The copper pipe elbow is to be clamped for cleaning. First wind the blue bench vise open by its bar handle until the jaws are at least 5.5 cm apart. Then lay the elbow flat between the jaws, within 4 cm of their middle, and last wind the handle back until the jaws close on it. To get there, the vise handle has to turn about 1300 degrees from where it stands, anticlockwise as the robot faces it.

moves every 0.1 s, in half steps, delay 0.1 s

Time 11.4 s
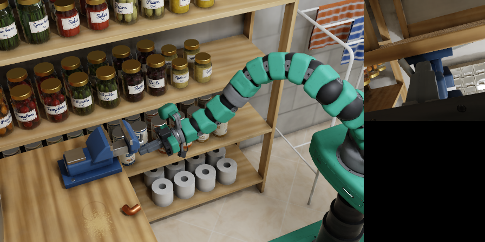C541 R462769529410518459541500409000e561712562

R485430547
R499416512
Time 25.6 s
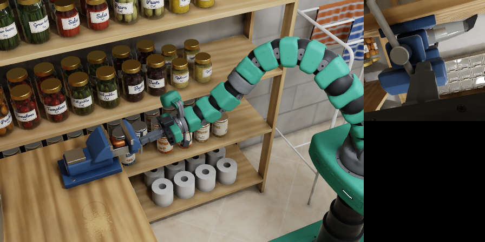C541 R465750523410517460541500409000e564694556

R468516572
R474546562
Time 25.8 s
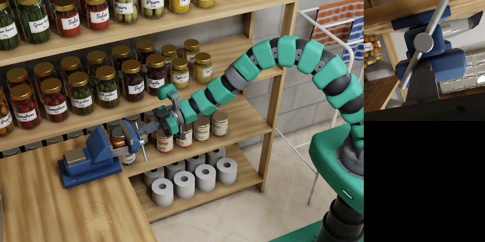C541 R461749531410518459542500409000e562693559

R486568535
R500580502
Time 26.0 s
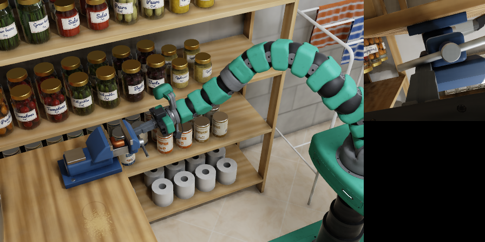C541 R458755536411517459542500409000e559698563

R514570471
R527548440
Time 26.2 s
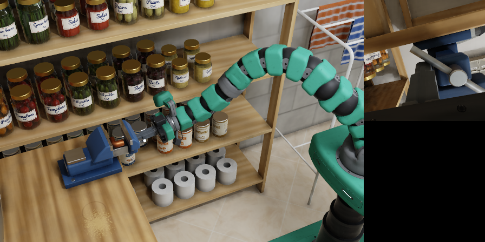C541 R459764535410517459541500409000e557705563

R532518426
R532484422
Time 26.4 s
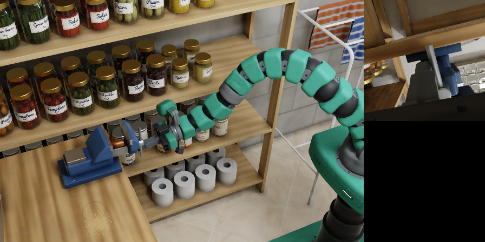C541 R462768528410517460540500408000e557709561

R524448438
R514422461
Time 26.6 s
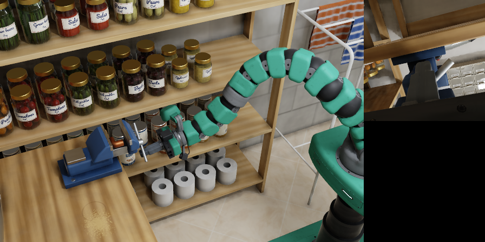C541 R465766521410517461540500408000e558707557

R500418494
R486418527
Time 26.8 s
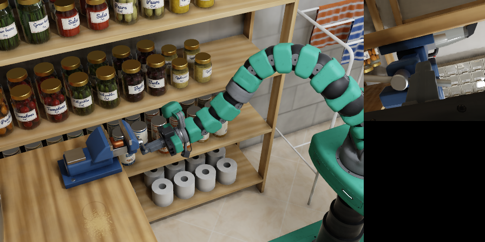C541 R466758518410518461540500408000e561701555

R475440554
R468476570
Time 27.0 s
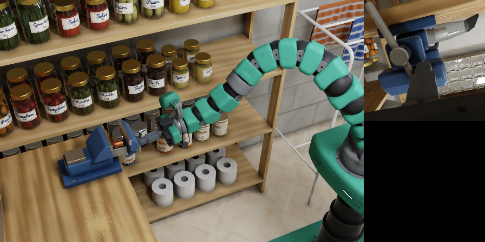C541 R463750522410517460541500409000e563695555

R466512574
R474544564
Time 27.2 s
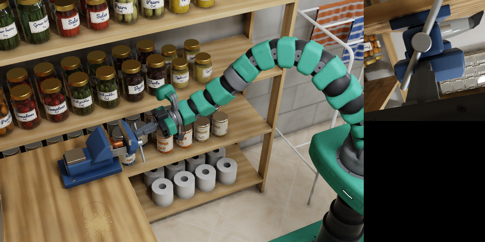C541 R460749530410518460541500409000e561693558

R486568539
R500580508
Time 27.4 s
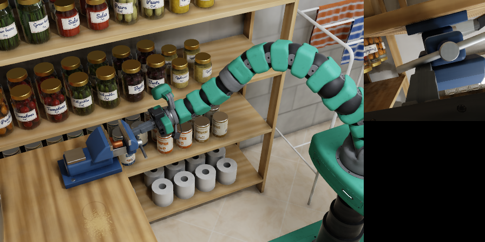C541 R457755535410517459541500409000e558698561

R512574473
R525554444
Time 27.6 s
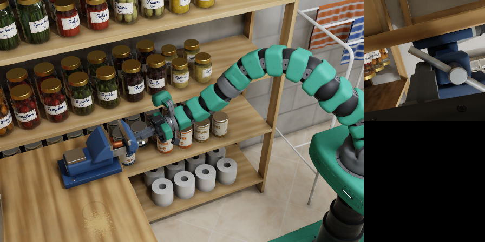C541 R457764535410517459541500409000e556705562

R532522426
R532486424
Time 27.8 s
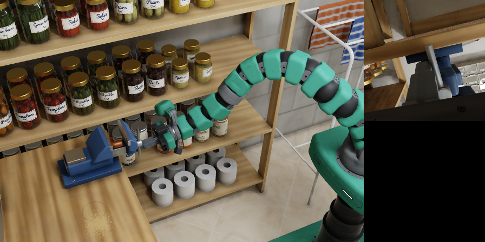C541 R460768528410517460540500408000e556709560

R526454436
R514424459e529448488
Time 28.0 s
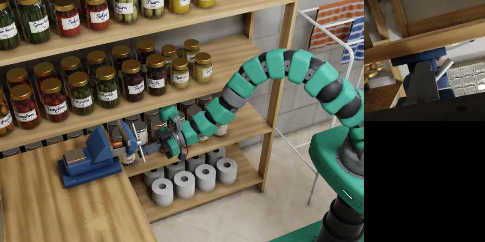C541 R463766520410517461540500408000e557707556

R501418490
R487420523
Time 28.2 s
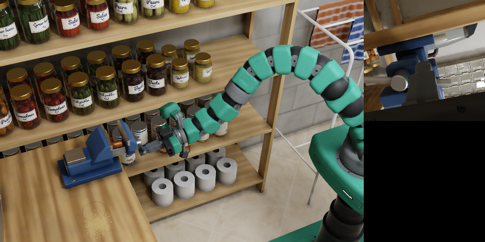C541 R464758517410517461540500408000e560702555

R475438552
R468470572
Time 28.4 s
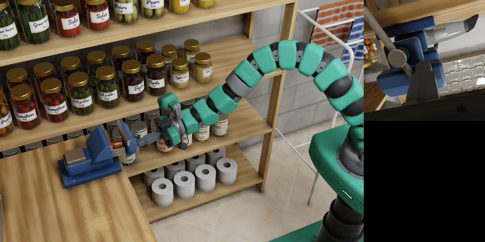C541 R462750521410518460541500409000e563696555

R466506576
R474542566
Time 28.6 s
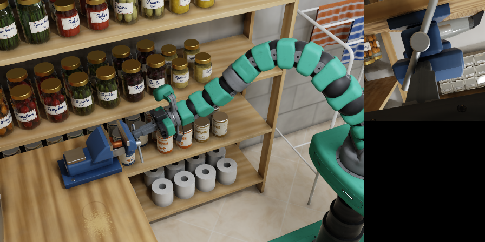C541 R458749528410518459541500409000e561694558

R482564543
R499578510
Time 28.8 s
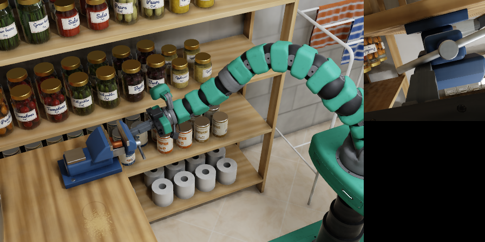C541 R455754535410517459542500409000e558698561

R513574477
R525560448
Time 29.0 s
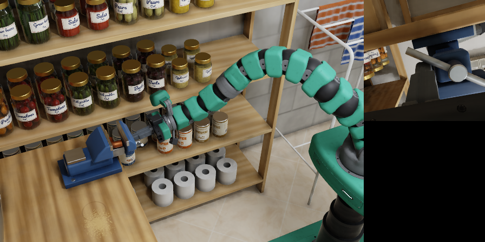C541 R456763534410517459541500409000e556705562

R532530430
R532492424
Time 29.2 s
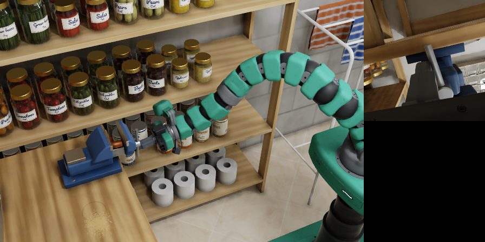C541 R459768528410517460540500409000e555710560

R526458432
R517428453
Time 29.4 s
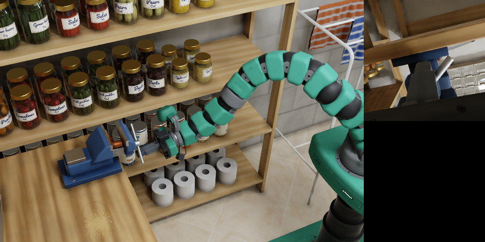C541 R462765519410517461540500408000e558706555

R503416486e524440497
R493422512
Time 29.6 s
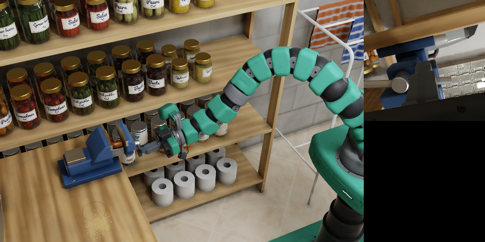C541 R463759517410518461540500408000e560703554

R484436533
R481460545
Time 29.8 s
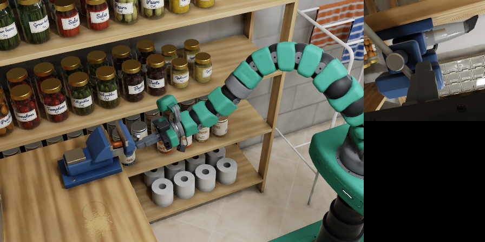C541 R462751519410517460541500409000e562697554

R479478547
R484492541
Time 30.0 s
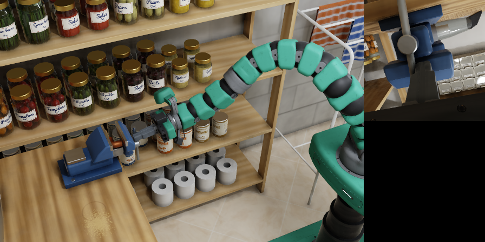C541 R459748524410517460541500409000e562694556

R488500535
R492502527
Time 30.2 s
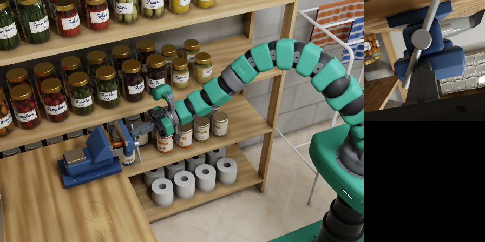C541 R458748528410518459541500409000e560694557

R493504522
R493506520
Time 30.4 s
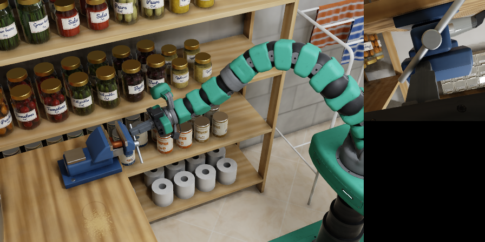C541 R457749530410517459541500409000e560695559

R493510520
R493514522
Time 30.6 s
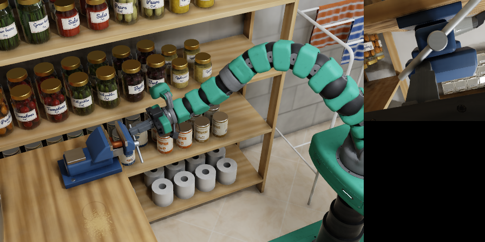C541 R456749531410517459542500409000e559696559

R493514522
hold
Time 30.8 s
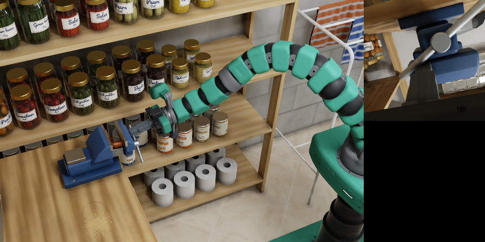C541 R456750531411516458542500409000e558697560

hold
R499504512
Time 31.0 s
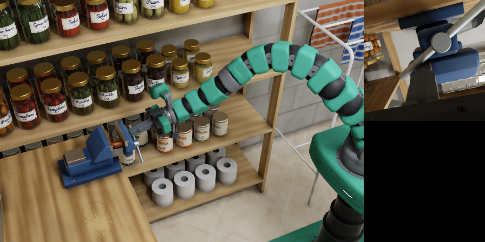C541 R456750531411516458543500410000e558698560

R506496508
R527488508
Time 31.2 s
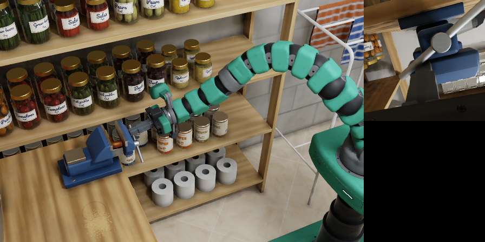C541 R456750531411517458542500409000e558697560

R551480513502502498521
R567470522504502494500
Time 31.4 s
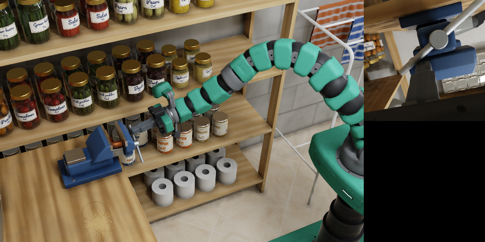C541 R459749533410517460541500409000e560696561

R572462526505500486540
R570456526509498477540
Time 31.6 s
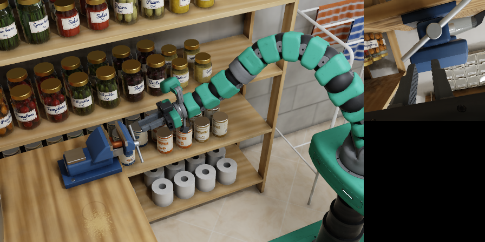C541 R467746535410520461540500408036e567691564

R561450522512496473537
R547462519511498475500
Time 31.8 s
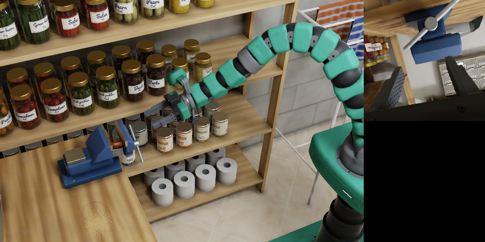C541 R474741538412529462540500408076e574682566

R531474514507500482500
R514488505503500490500
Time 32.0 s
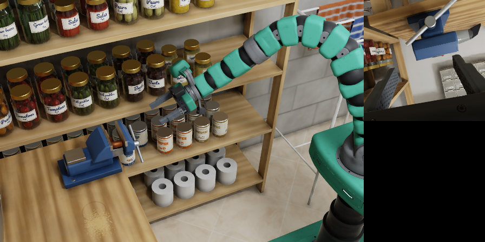C541 R478737541415538463540500408080e578673564

hold
hold
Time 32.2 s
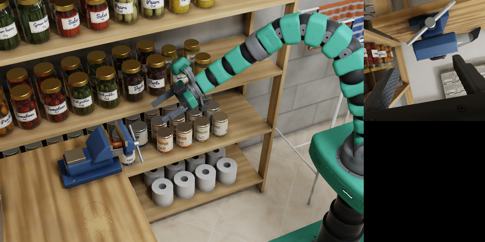C541 R479736541416540463540500408080e579670562

R502496498
hold
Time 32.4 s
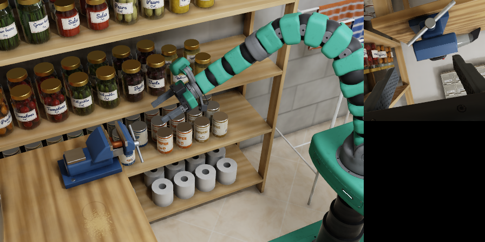C541 R479736541416540463540500408080e579669561

hold
hold
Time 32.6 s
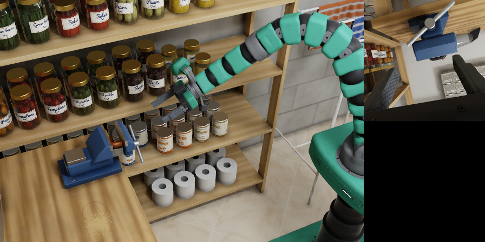C541 R479736541416540463540500408080e579669561

hold
hold
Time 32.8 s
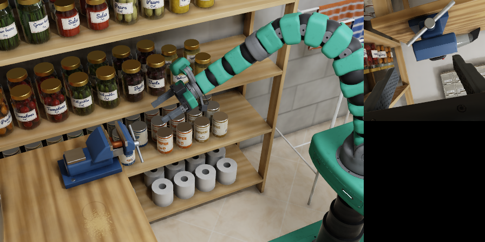C541 R479736541416540463540500409080e579669561

hold
hold
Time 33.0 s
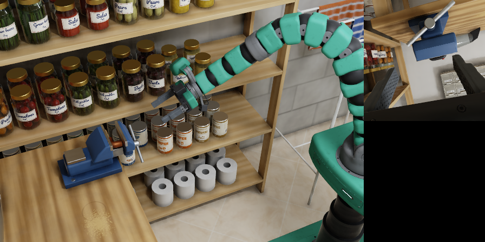C541 R479736541416540463540500409080e579669561

done
